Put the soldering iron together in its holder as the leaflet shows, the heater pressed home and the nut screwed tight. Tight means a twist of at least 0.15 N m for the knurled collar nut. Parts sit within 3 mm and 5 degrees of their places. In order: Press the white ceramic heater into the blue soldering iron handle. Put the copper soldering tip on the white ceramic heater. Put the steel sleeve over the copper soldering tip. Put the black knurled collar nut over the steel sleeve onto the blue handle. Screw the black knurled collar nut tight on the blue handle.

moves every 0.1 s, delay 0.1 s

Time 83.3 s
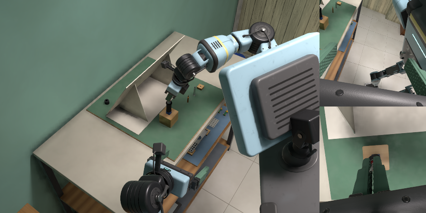C547 R505740481470594515545500589005e591679504 L513683367550548573585490448110e508712279

R500497500
R500497500
hold
hold
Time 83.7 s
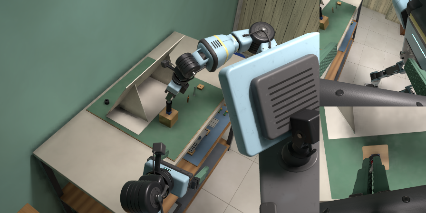C547 R505739481470594515545500589005e591679504 L513683367550548573585490449110e508712279

hold
R500501500
R500503500
R500503500
R500501500500500500518
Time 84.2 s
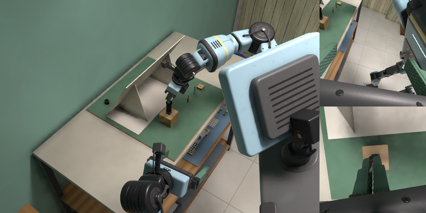C547 R505740481470594515545500589005e591679504 L513683367550548573585490449110e508712279

hold
hold
hold
R500499500500500500505
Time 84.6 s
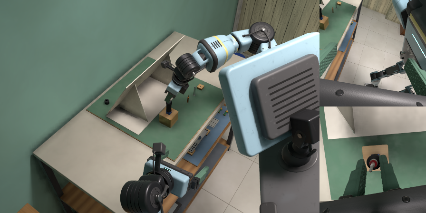C547 R505740481470594515545500589023e591679504 L513683367550548573585490448110e508712279

R503492498
R507482497
R513471498500502500500
R520467501500504500500e517500503
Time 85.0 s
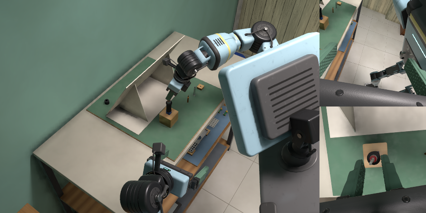C547 R508732481470594516546500589028e594678504 L513683367550548573585490448110e508712279

R528479510499505500500e524512507
R533498520499507499505e529524510
R532518528500509499500
R529532531500511499497
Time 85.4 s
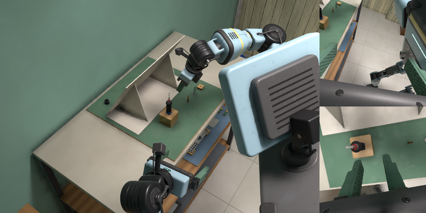C547 R521730488472594518555500583033e607687508 L513683367550548573585490449110e508712279

R525540531499511499500
R520542529500511499500
R516542526500510499500
R512539522500507500500
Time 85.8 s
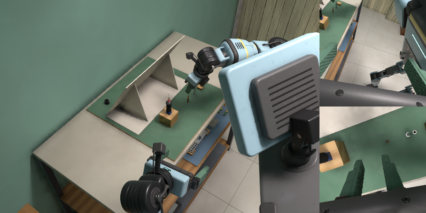C547 R530748501476595521568501573030e617704510 L513683367549548573585490449110e508712279

R507530516500504500500
R502520509501503500504
R499514505
R498510503
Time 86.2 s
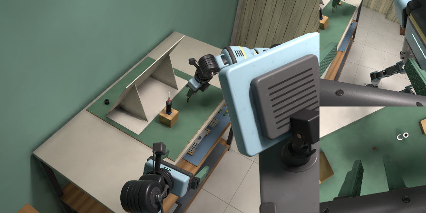C547 R532759506477595523571500570034e620708509 L513683367549548573585490449110e508712279

R498505501500500500497
R499501500
R500500500
hold
hold
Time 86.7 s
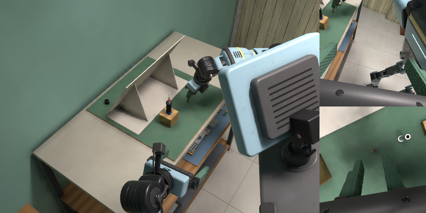C547 R531760506477595523571500570031e619708509 L513683367550548573585490449110e508712279

hold
R497509505
R495517509
R495519509
R495517506
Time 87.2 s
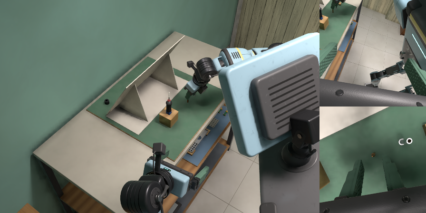C547 R530765508477595523571500570031e618706510 L513683367550548573585490449110e508712279

R496513503
R498509502
hold
hold
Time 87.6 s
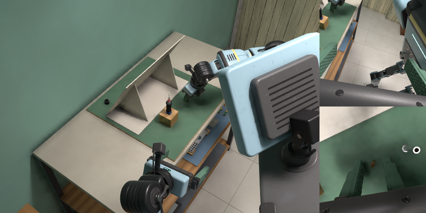C547 R529770510477595523571500570031e616704510 L513683367550548573585490449110e508712279

R500500500500499500470
hold
hold
hold
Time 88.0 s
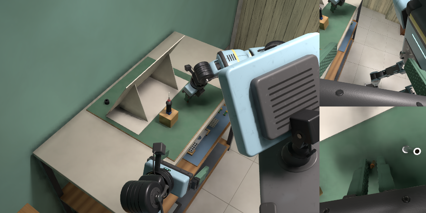C547 R529770510477595522571500571006e616705510 L513683367550548573585490448110e508712279

hold
hold
R500492500
R499483499
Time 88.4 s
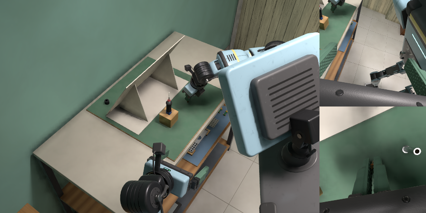C547 R529769510477595522571500571006e617705510 L513683367550548573585490449110e508712279

R497474497
R495467493500498499500
R489459486500495500500
R483455480500493500500
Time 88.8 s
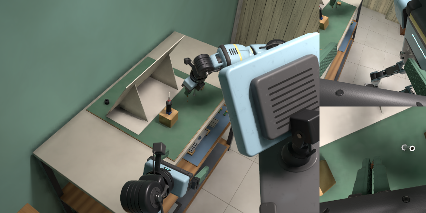C547 R526754507476595522568501573006e615701510 L513683367550548573585490448110e508712279

R480454476500491499500e479468498
R478455474499490500500e478469496
R477457472499490500500e477469494
R477458471500490500500e476466491
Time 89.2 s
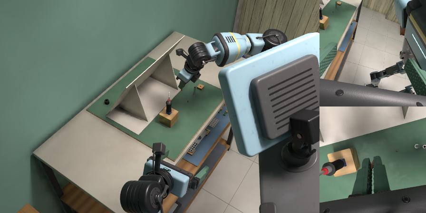C547 R516734496474595518557501582006e605687508 L513683367550548573585490448110e508712279

R476462471500491500500
R476467471500492501500
R481481477500495500500
R486494484500497500500
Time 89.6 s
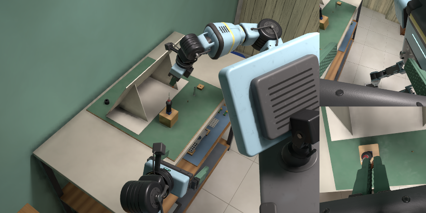C547 R507721484472595515547500588006e594673503 L513683367550548573585490448110e508712279

R493503492
R498507497
hold
R500502501
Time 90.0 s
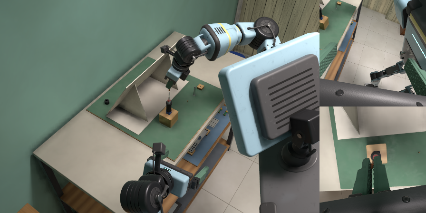C547 R505723481472595515546500589006e592673502 L513683367550548573585490448110e508712279

hold
hold
R500504500
R500507500
R500507500
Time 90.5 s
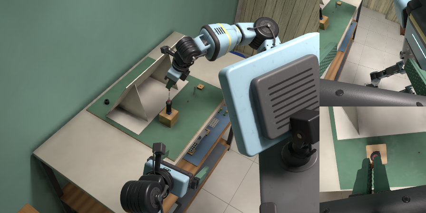C547 R505724482472595515546500589006e592673502 L513683367550548573585490448110e508712279

R500505500
R500503500
hold
hold
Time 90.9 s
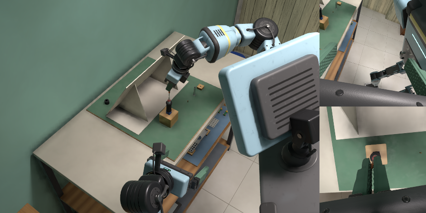C547 R505726482472595515546500589006e592673502 L513683367550548573585490449110e508712279

hold
R500505500
R500511500
R500513500
R500511500
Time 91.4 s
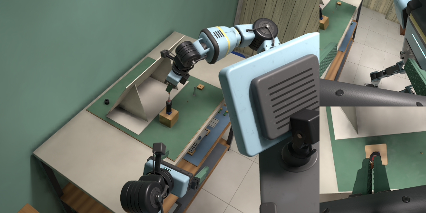C547 R505729482472595515546500589006e592675502 L513683367550548573585490449110e508712279

R500509500
R500506500
R500503500
R500501500500500500517
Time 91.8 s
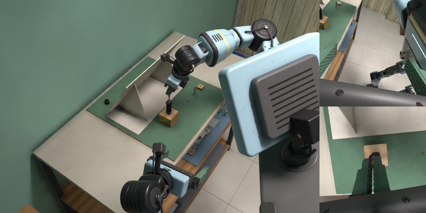C547 R505732482472595515546500589006e592675503 L513683367550548573585490449110e508712279

hold
hold
hold
R500498500500500500505
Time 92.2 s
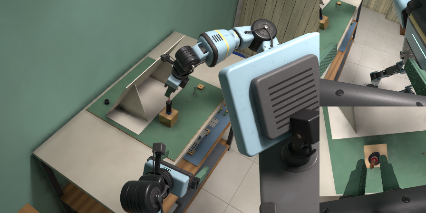C547 R505732482472595515546500589023e592675503 L513683367550548573585490449110e508712279

R503491499
R506482498
R513474499500502500500e511500502
R521470503500504500500
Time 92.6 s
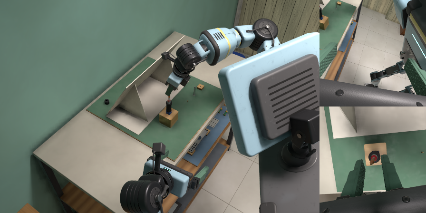C547 R507727481472595515547500588028e594675503 L513683367550548573585490448110e508712279

R530482516500506500500
R535499527499508500506
R536516534499510499500
R533526536500512499500
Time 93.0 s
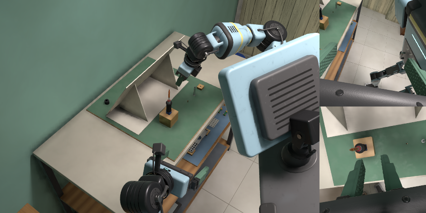C547 R520722489473595517555501583034e608685508 L513683367550548573585490449110e508712279

R529532536501513499500
R528536535501513499500
R525538534500512499500
R522540533500511500500
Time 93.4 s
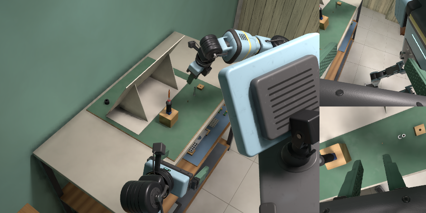C547 R533736504477595522570501572034e619706509 L513683367549548573585490449110e508712279

R518540529501509500500e519535494
R514537524501508500500e516523494
R507528517501505500500e510513496
R503520510
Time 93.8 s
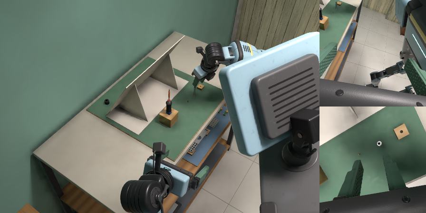C547 R540752516480595525579501562034e626718507 L513683367550548573585490448110e508712279

R499513506501501500500
R498511503
R499505501
R500502500
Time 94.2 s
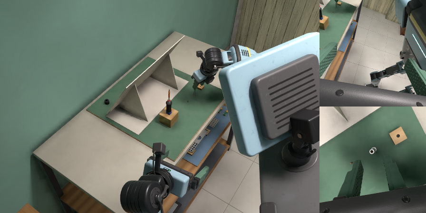C547 R539758519480595526579500561034e627719507 L513683367550548573585490449110e508712279

hold
hold
R497509504
R495518507
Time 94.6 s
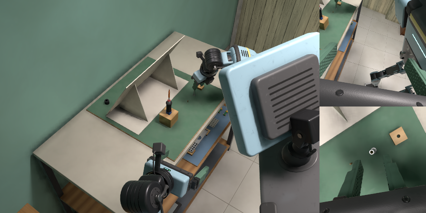C547 R539760519480595526579500561034e626719507 L513683367550548573585490448110e508712279

R495519508
R496516506
R497512504
R498509503
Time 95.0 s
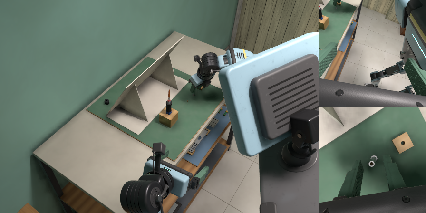C547 R537767522480595526579500561034e625717508 L513683367550548573585490449110e508712279

hold
R499501501
hold
R500500500500500500467
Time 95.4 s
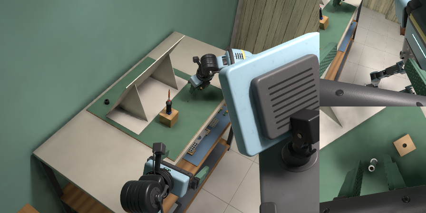C547 R537768522480595526579500561034e625717508 L513683367550548573585490448110e508712279

hold
hold
hold
hold
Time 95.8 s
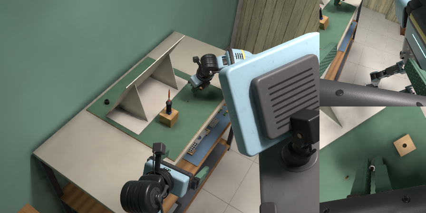C547 R537768522480595526579500561008e625717508 L513683367550548573585490449110e508712279

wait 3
R500492500
R500483499
R499474498500499500500
R496466496500498500500
